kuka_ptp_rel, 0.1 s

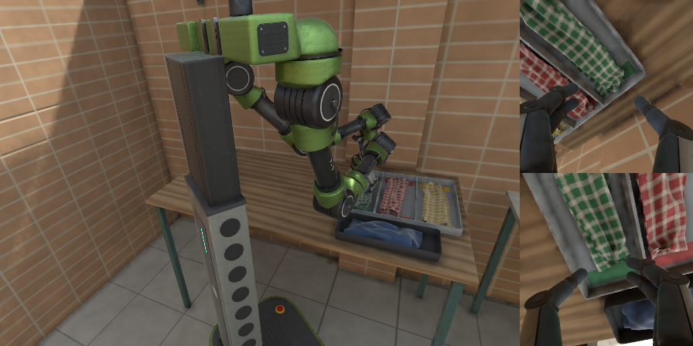R joints -20 16 93 42 -103 96, 513 17 95, 6 5 -100, 42 -91 -1, 54, tips 0 -36 145, 12 36 147, -12 36 147. L joints -13 35 71 -42 -100 -96, 686 154 147, 9 0 -100, 19 98 2, 79, tips 0 49 146, 12 -47 147, -12 -47 147. Torso joints 693. Base. Camera -303 -778 771, 36 81 -47, 89 -45 -8

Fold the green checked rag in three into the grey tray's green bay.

R: PTP_REL {A1 -0.08, A2 1.16, A3 -3.21, A4 -0.35, A5 0.45, A6 -1.58}
R: GRIP(44.2)
R: SET_thumb({thumb_x 0.0, thumb_y -4.2, thumb_z 0.9})
R: SET_index({index_x 0.0, index_y 0.9, index_z 0.5})
R: SET_middle({middle_x 0.0, middle_y 0.9, middle_z 0.5})
L: GRIP(79.6)
